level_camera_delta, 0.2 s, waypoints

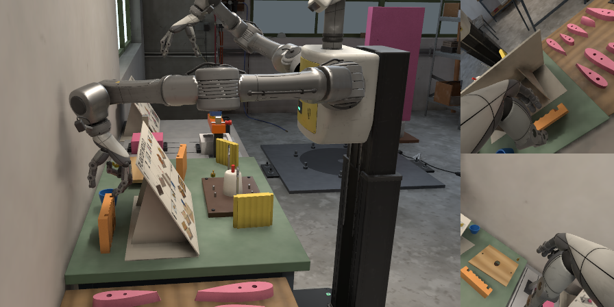R -182 203 1816, 0 100 0, -99 0 -13, 104, tips 9 -10 133, 25 112 135, 7 113 135, -11 113 131. L -328 482 1171, -37 93 -5, -92 -37 -12, 45, tips 14 -20 134, 25 -81 135, 7 -82 135, -11 -44 71. Base. Camera 1448, 0 31 95, 100 -1 0

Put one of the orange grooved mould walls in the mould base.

R500500500 L500526499500500500500t500500500i500500500m500500500r500501500 B500500500
